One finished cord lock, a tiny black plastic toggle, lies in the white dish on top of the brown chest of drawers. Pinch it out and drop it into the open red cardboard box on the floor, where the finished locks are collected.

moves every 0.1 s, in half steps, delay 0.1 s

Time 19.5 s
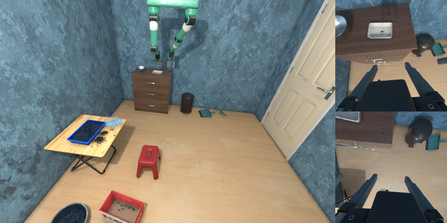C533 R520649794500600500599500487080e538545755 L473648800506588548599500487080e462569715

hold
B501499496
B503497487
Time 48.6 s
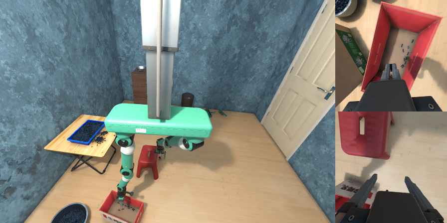C533 R494798486500600500600500496080e516694449 L416838396490599487492513599006e438718404

hold
L502500501500500500524
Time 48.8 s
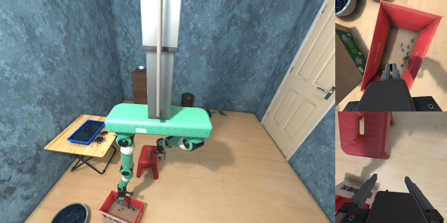C533 R495798486500600500600500496080e516694449 L416838396490599487492512599006e438718404

hold
hold
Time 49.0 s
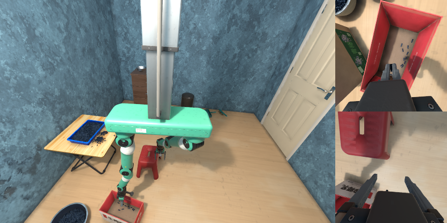C533 R495798486500600500600500496080e516694449 L416838396491599487492512599006e438718404

hold
hold
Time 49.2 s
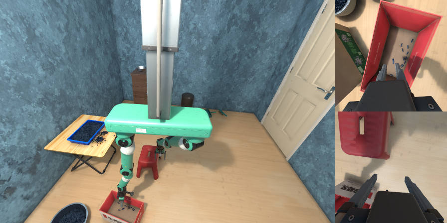C533 R495798486500600500600500496080e516694449 L416838396490599487492512599030e438718404

L501488493497498500500
L503470487493494502500
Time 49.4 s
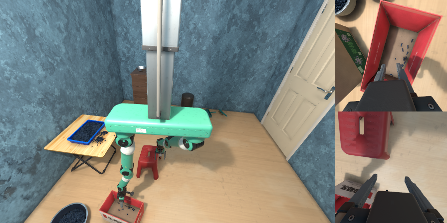C533 R495798486500600500600500496080e516694449 L416838396490599487492512599030e438718404

R502500501 L508452481489492504500
L511438481488490505500
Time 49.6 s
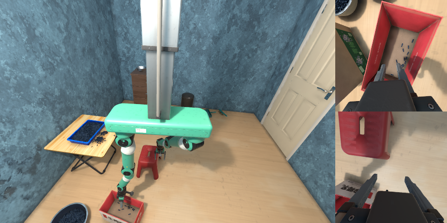C533 R494798486500600500600500496080e516694449 L416837395490599486491513599030e443718404

L513422487491490508500
L514418496494490508500
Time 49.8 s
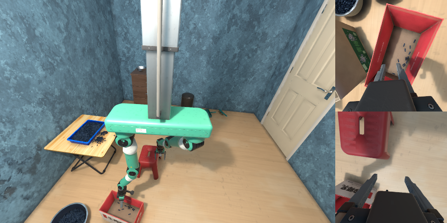C533 R495798486500600500600500496080e516694449 L417832394490598482488516598030e452718404

L511436499
hold
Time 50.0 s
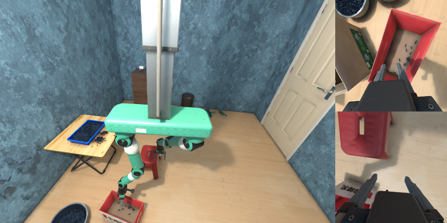C533 R495798486500600500600500496080e516694449 L418826393488597480485518597030e461716403

hold
hold
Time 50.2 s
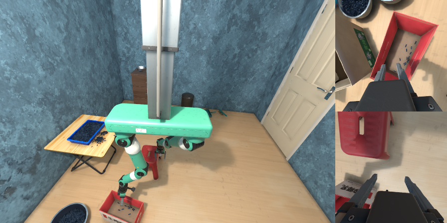C533 R495798486500600500600500496080e516694449 L419822393488597479484519597030e465715402

L500498500
hold
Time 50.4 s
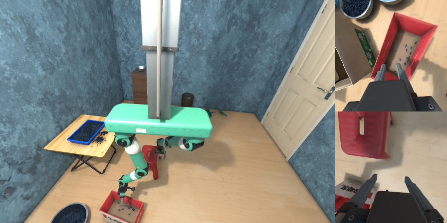C533 R495798486500600500600500496080e516694449 L419821393487597479483519597030e466715402

hold
hold
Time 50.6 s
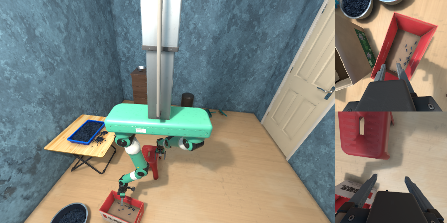C533 R495798486500600500600500496080e516694449 L419821393487597479483519597030e466715402

hold
hold
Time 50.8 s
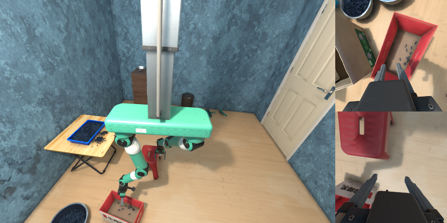C533 R495798486500600500600500496080e516694449 L419821393487597479483519597030e466715402

hold
hold
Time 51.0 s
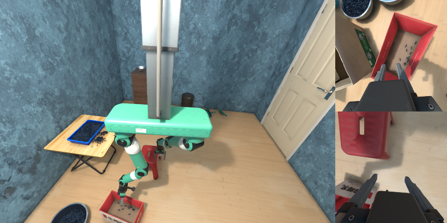C533 R495798486500600500600500496080e516694449 L419821393487597479483519597030e466715402

hold
hold
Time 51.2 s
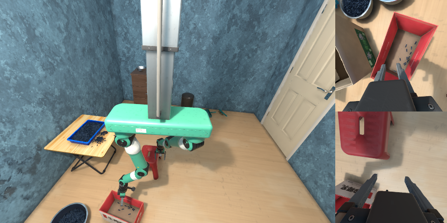C533 R495798486500600500600500496080e516694449 L419821393487597479483519597030e466715402

hold
hold
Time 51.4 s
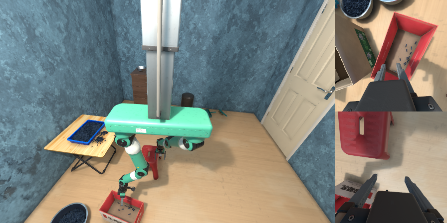C533 R495798486500600500600500496080e516694449 L419821393487597479483519597030e466715402

done
